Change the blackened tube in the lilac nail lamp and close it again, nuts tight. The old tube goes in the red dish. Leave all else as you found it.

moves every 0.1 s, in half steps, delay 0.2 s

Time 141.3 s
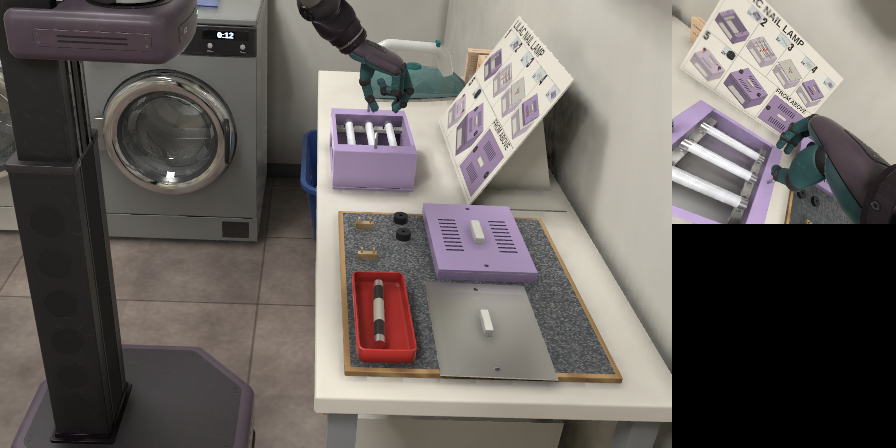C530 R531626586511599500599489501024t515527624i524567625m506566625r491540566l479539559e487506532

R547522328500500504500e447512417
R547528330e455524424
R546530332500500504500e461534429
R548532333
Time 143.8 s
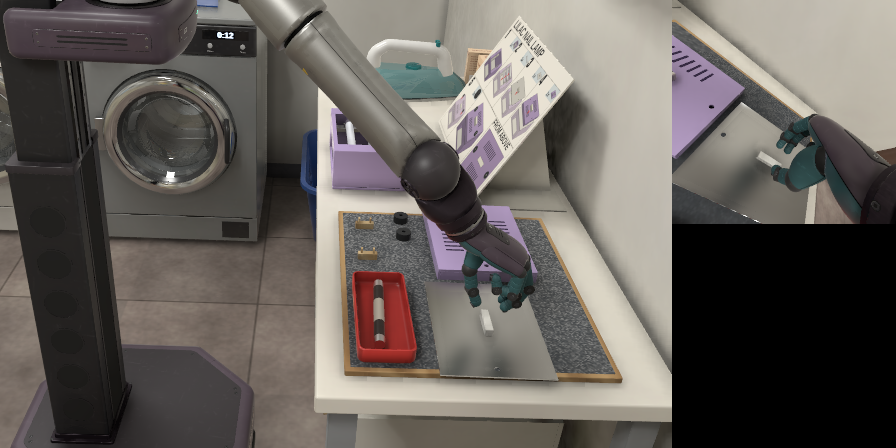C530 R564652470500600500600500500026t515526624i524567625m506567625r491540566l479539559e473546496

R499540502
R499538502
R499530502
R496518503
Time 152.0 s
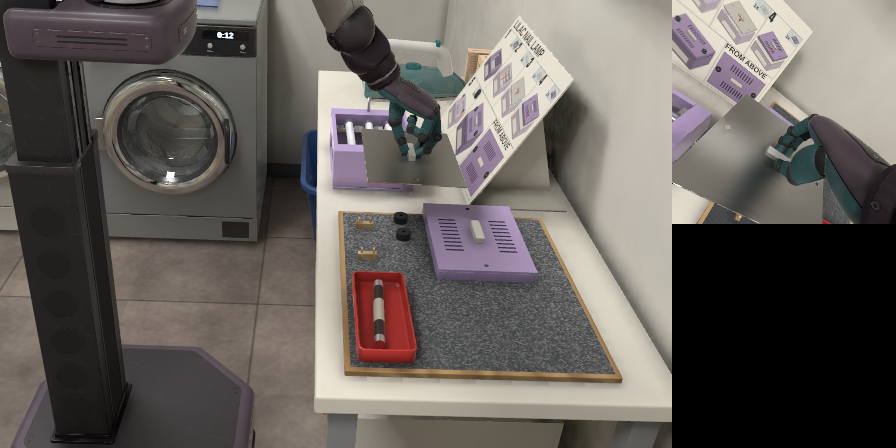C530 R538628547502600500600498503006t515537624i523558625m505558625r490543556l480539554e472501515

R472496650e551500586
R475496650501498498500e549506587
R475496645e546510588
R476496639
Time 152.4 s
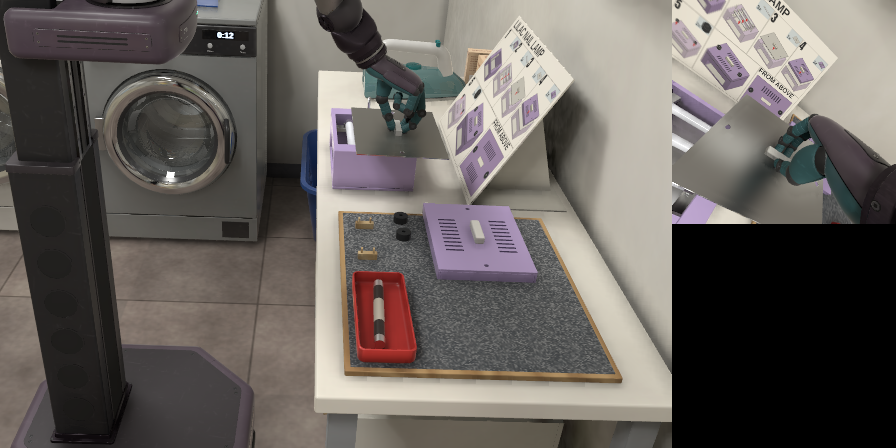C530 R534628572502600500600498504006t515537624i523558625m505558625r490543556l480539554e481500529

R475500623500498500500
R479502602
R485510567
R490516536
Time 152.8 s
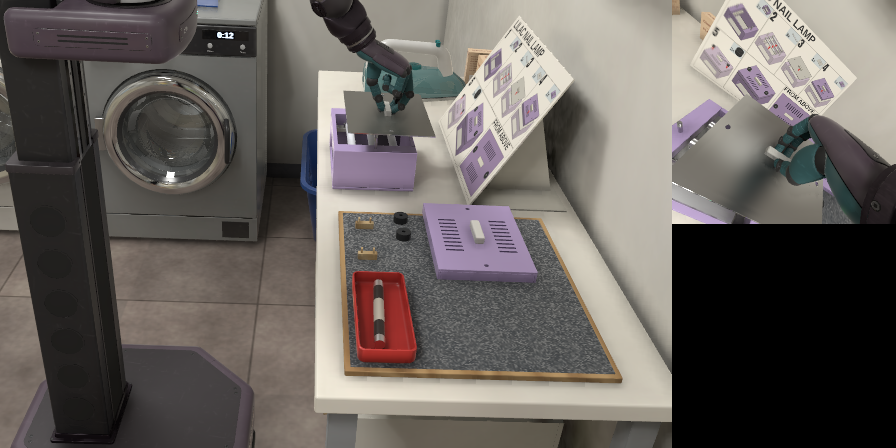C530 R531628594502600500600498505006t515537624i523558625m505558625r490543556l480539554e488501544

R493514512
hold
hold
hold
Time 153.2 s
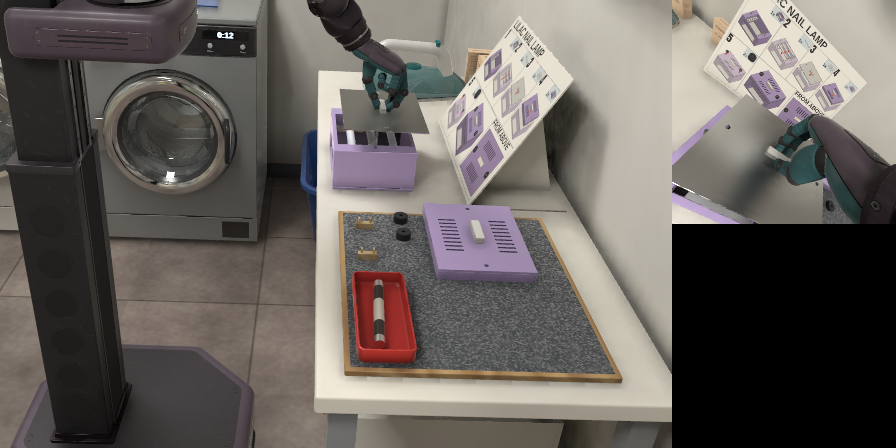C530 R529630600502600500600498505006t515537624i523558625m505558625r490543556l480539554e492504550

hold
hold
R499498497
R498500495
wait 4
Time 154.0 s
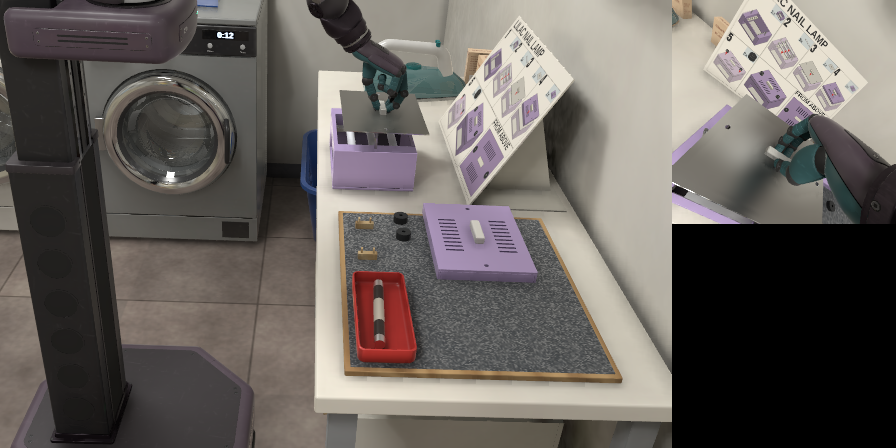C530 R529631600502600500600498505006t515537624i523558625m505558625r490543556l480539554e492504550

R494498508501500498500
R487500516
R479502527
R477504531501500498500
R480508525e511516513
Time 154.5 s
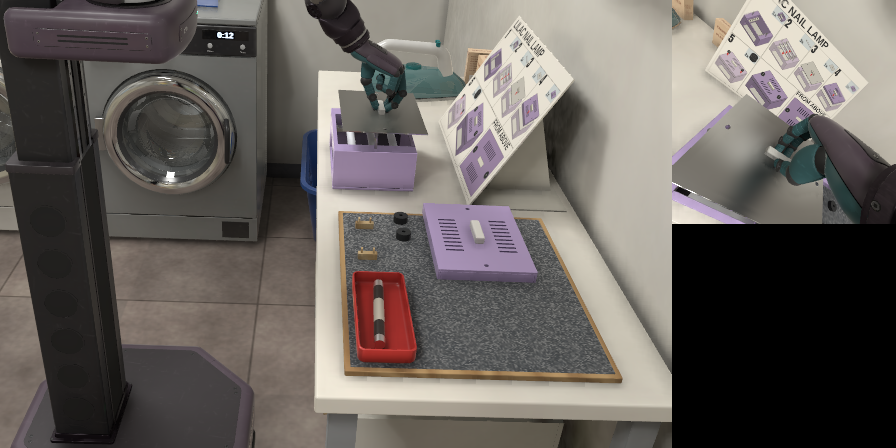C530 R528631601503600501600497505006t515537624i523558625m505558625r490543556l480539554e492505550

R486512513e512522507
R493516505e512524502
R496518500
R498518499
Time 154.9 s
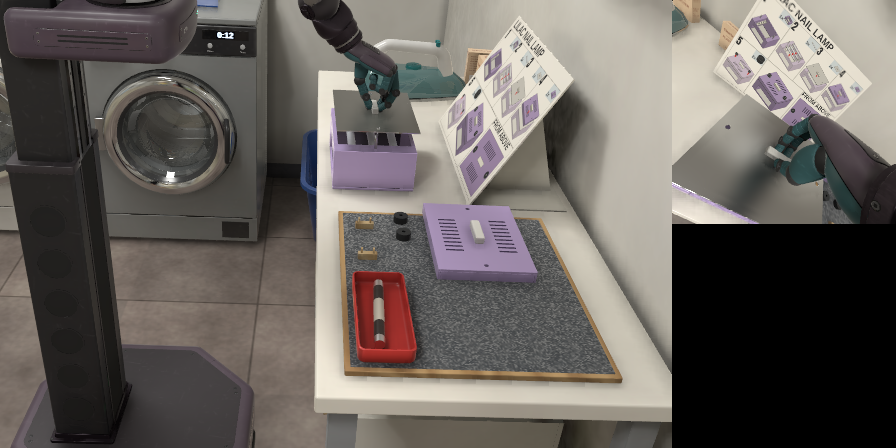C530 R526633605503600501600497505006t515537624i523558625m505558625r490543556l480539554e494507553

R496516498
R499508497
hold
R499500497
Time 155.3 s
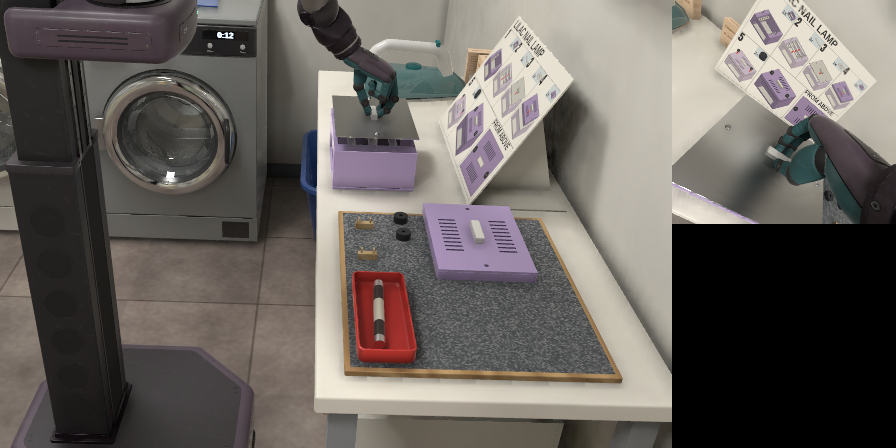C530 R526636606503600501600497505006t515537624i523558625m505558625r490543556l480539554e496511553

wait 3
R496498498
R496498498501500498500
R496502498
R496506498
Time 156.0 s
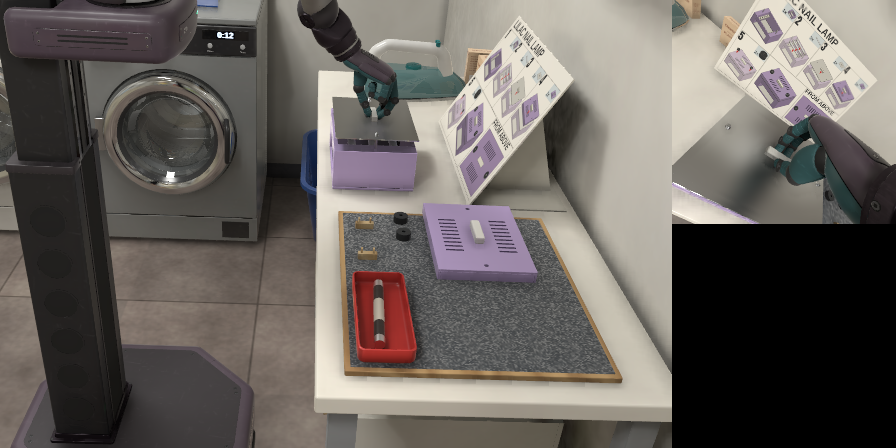C530 R526636605503600501600496505006t515537624i523558625m505558625r490543556l480539554e496511553

R496508498
R496508498
hold
hold
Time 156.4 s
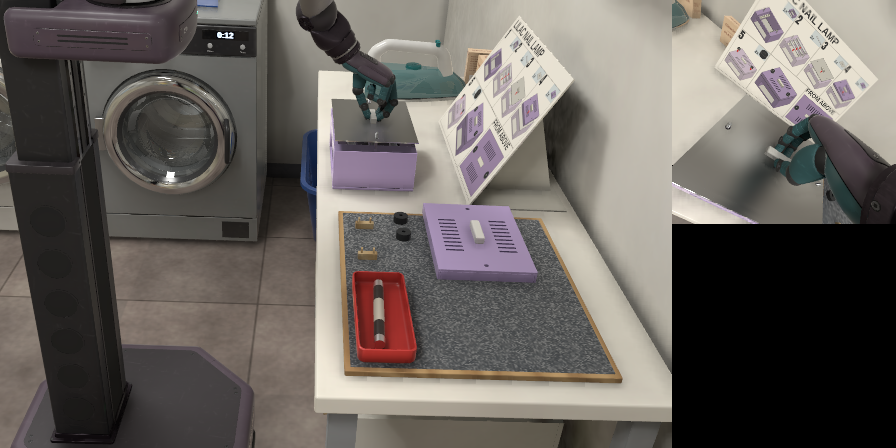C530 R525638605504600501600496505006t515537624i523558625m505558625r490543556l480539554e497513553

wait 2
R498492499
R498486499
R498484499
R500486500
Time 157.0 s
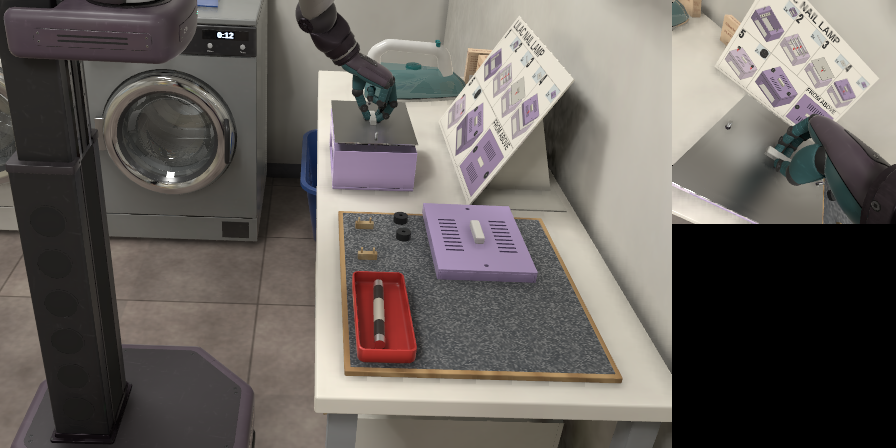C530 R525638605504600501600496505006t515537624i523558625m505558625r490543556l480539554e497513553

R500492500
R500498500
R498502499
R498504499
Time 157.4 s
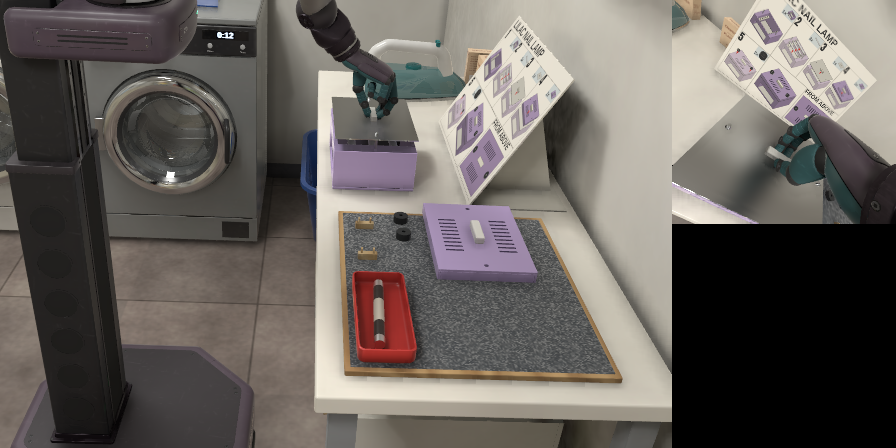C530 R525636606504600501600496505006t515537624i523558625m505558625r490543556l480539554e496512553

R498504499
R499506497
R499508497
R499510497
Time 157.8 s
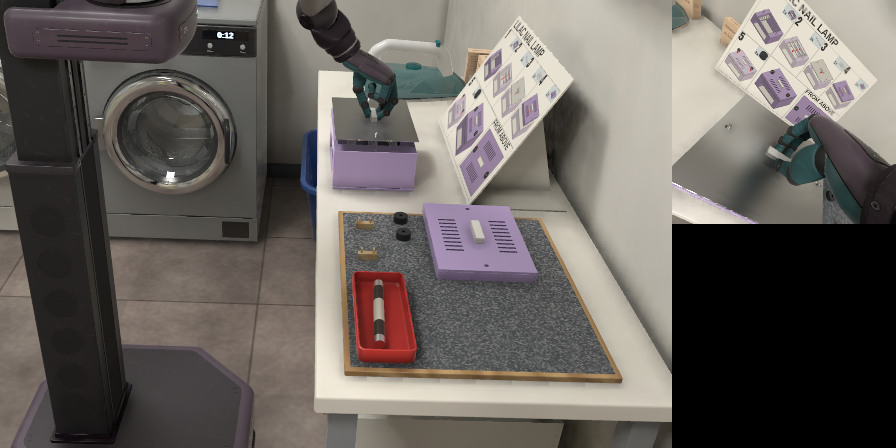C530 R526637606504600501600496505006t515537624i523558625m505558625r490543556l480539554e497512553

R499510497500502500500
Rl500499501
hold
hold
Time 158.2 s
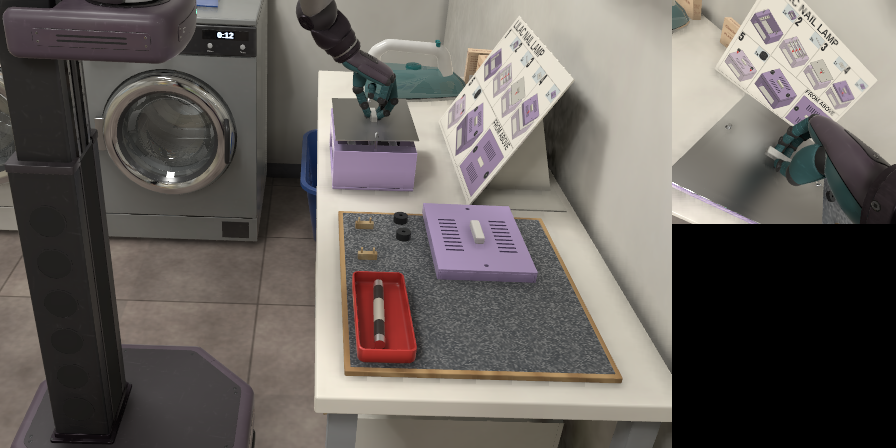C530 R526637606504600501600496505006t515537624i523558625m505558625r490543556l480538554e497512553

R499502497
R497496496
R497494496
R496494495
hold
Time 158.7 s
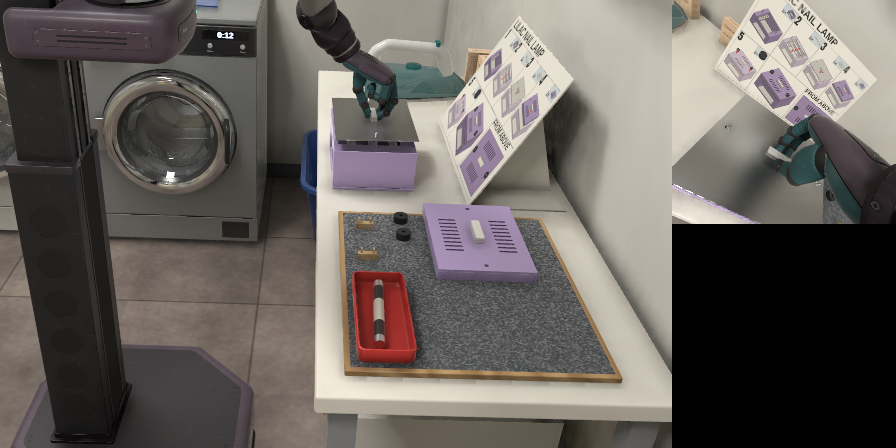C530 R526637606504600501600496504006t515537624i523558625m505558625r490543556l479537554e497512553

R495496497
R496500498
R496504498
R496506498
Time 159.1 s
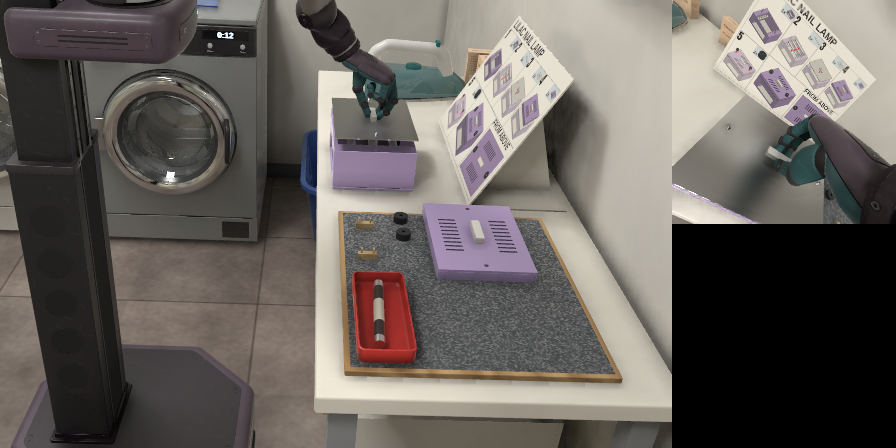C530 R525636605504600501600496504006t515537624i523558625m505558625r490543556l479537554e496512553

R496506498
R498506499
R499506497
hold
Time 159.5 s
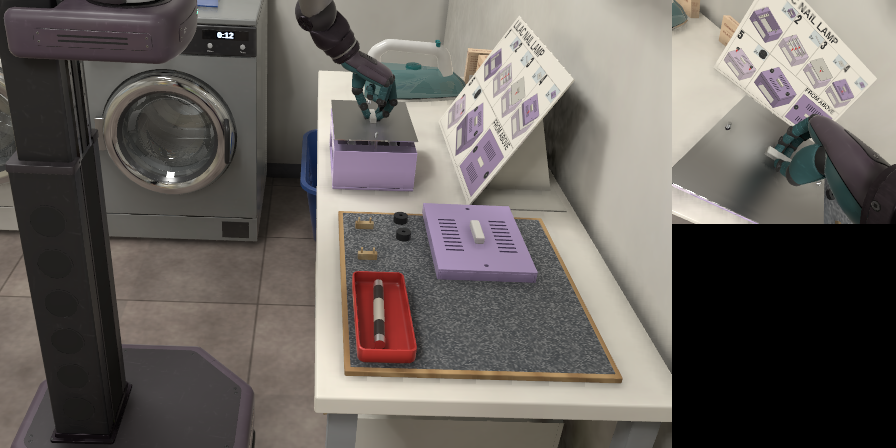C530 R525637605504600501600496504006t515537624i523558625m505558625r490543556l479537554e497513553

hold
hold
R499492497
R499486497e495492493
R501482498
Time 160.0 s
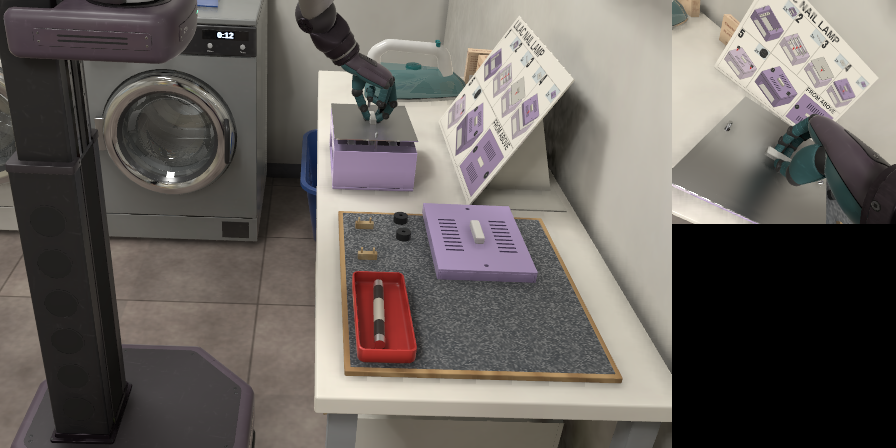C530 R525638605504600501600496504006t515537624i523558625m505558625r490543556l479537554e497513554

R500484500
R500492500
hold
R498502499
